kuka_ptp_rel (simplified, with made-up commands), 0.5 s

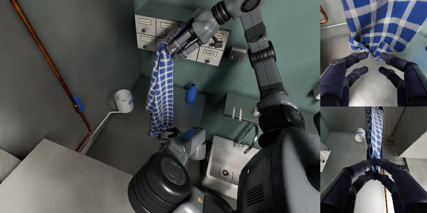R joints 111 78 -57 112 -86 98 118, 514 -294 749, 70 10 -71, -14 99 0, 0, tips 22 -5 177, 22 8 178, -22 9 176, -22 -10 177. L joints 112 -10 -124 109 -143 58 29, 497 -230 220, 68 -39 -61, -50 -87 0, 30, tips 22 25 175, 22 -24 175, -22 -24 175, -22 24 175. Torso joints 883. Camera 364 235 1078, 22 -60 -77, -93 -36 1

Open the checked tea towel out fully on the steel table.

R: PTP_REL {A1 0.09, A2 -0.16, A3 0.03, A4 -0.15, A5 -0.03, A6 0.12, A7 0.01}
R: GRIP(0.1)
L: PTP_REL {A1 -0.51, A2 0.12, A3 0.13, A4 -1.02, A5 0.10, A6 -0.46, A7 -0.94}
L: GRIP(35.9)
